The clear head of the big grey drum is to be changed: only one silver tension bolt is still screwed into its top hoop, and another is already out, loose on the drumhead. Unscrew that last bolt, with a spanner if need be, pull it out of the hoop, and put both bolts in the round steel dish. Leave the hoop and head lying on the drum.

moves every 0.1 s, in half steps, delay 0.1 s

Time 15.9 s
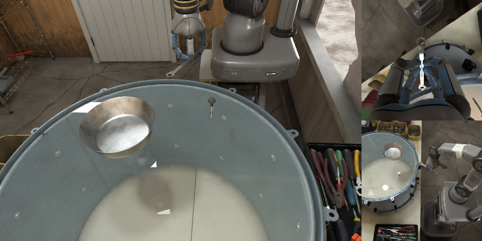C546 R504594398500600500507500400009t500489622i512500622m500512622r488500622e545507443

R505500493500514500500
R505500493500514500500
R506498492500514500500
R506498492500514500500
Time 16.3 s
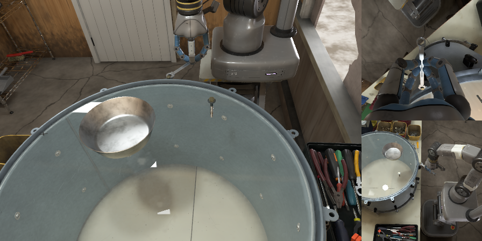C546 R505594396500600500496500400009t500489622i512500622m500512622r488500622e545507442

R505498493500514500500
R505498493498514499500
R503498493498512499500
R500498491500508500500
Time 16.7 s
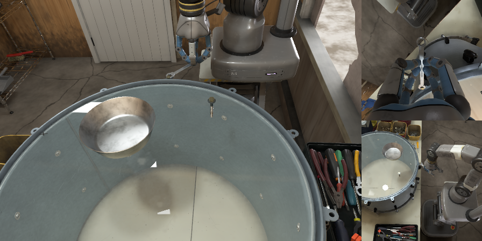C546 R507594394500600500485500401009t500489622i512500622m500512622r488500622e545507442

R496498494500504500500
R495498496
R496498498
R494498498
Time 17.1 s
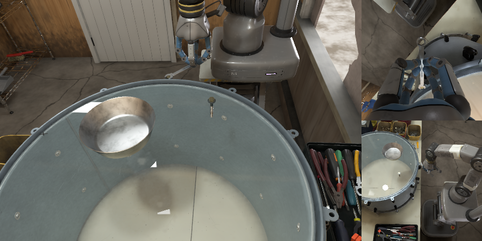C546 R506594393500600500483500402009t500489622i512500622m500512622r488500622e544507441

R493498495
R492498494
R497500501500500500500
hold
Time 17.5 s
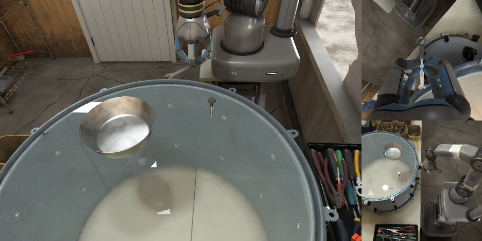C546 R506594393500600500482500402009t500489622i512500622m500512622r488500622e544507440

hold
hold
hold
hold
R491498507500488500500
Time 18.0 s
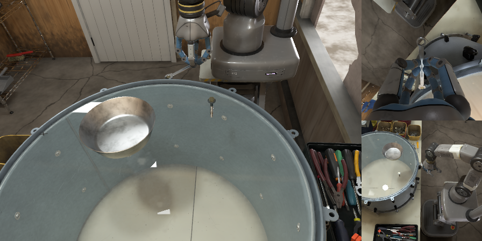C546 R506594393500600500483500402009t500489622i512500622m500512622r488500622e544507441

R484498517500472500500
R474498524500458500500
R467498527500446500500
R455498528499434502500
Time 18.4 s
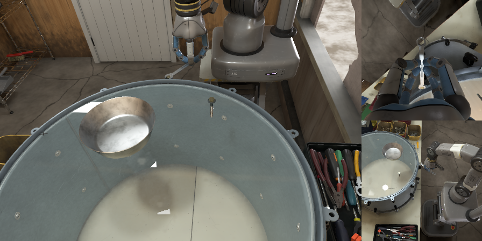C546 R504594395500600500502500400009t500489621i512500622m500512622r488500622e544507441

R447498527499426502500
R439498519502422501500
R436498511502420501500
R436500503499420502500
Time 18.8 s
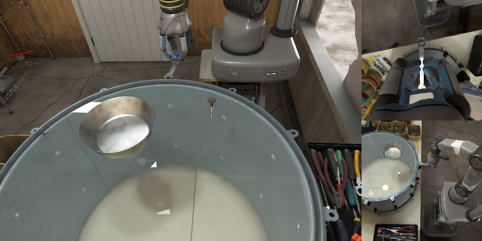C546 R494594401501600500552500415009t500489621i512500622m500512622r488500622e540508439

R435500494499420502500
R437498485499422502500
R442498479499424502500
R447500472498426504500
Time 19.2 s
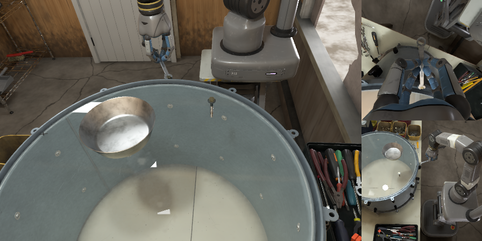C546 R482594400501600500591499459009t500489621i512500622m500512622r488500622e532510434

R453500468498432504500
R462498468499442502500
R469498471499452502500
R478498480499466502500
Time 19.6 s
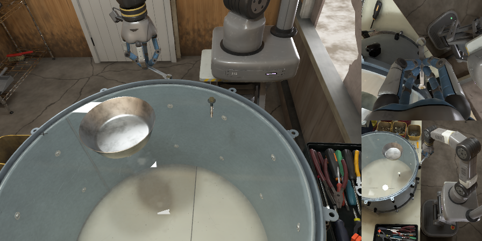C546 R473594393501600500600499509009t500489621i512500622m500512622r488500622e524513429

R484498487498480504500
hold
R490498498499498502500
hold
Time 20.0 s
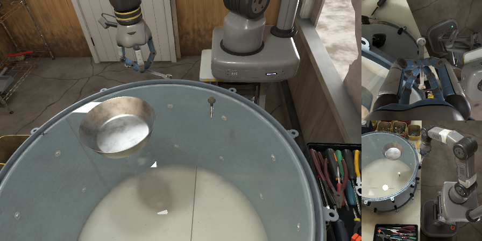C546 R471594390500600500596499527009t500489621i512500622m500512622r488500622e522514427

hold
R497498507499512502500
R501498513499524502500
R494498513499518502500
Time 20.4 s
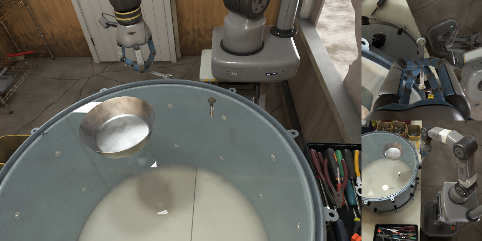C546 R471594391500600500597499524009t500489621i512500622m500512622r488500622e523514428

R490498509500508500500
R489498510500510500500
R495498517500520500500
R511498529500538500500
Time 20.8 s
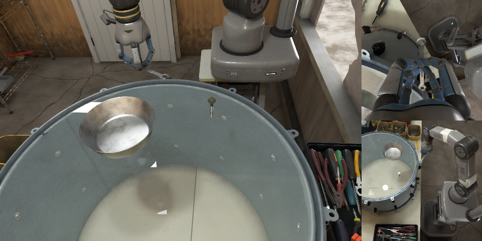C546 R469594393500600500599500514009t500489621i512500622m500512622r488500622e522514429

R530496537500554500500
R546496540500570500500
R560498537500582500500
R572498529500588500500
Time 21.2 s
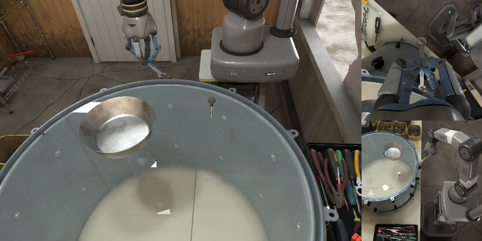C546 R475594400500600500597500475009t500489621i512500622m500512622r488500622e528511433

R577498518500592500500
R576498505501592498500
R574498491501588498500
R562498479501578498500
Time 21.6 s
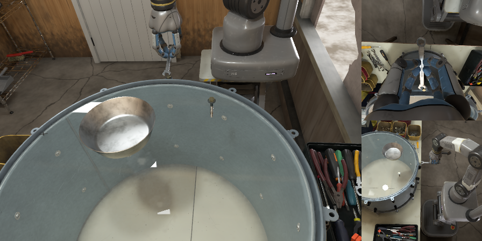C546 R491594404499600500559500419009t500489621i512500622m500512622r488500622e541508441

R550498471499566497500
R538498468499556497500
R526498470500550500500
R522498470500546500500
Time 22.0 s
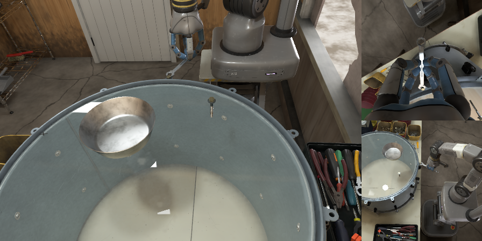C546 R503594399500600500510500401009t500489621i512500622m500512622r488500622e546507443

R519498471498544499500
R514500473498540499500
R509500475498534499500
R502498481498524499500
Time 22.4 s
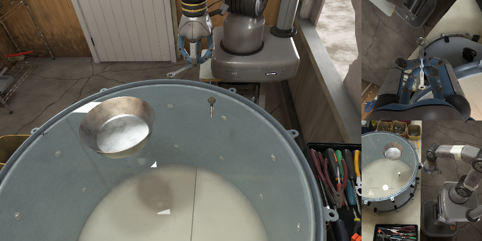C546 R508594393500600500477500403009t500489622i512500622m500512622r488500622e545507442

R499498487500516500500
R497498492
R496498498498500499500
R492498508498488499500
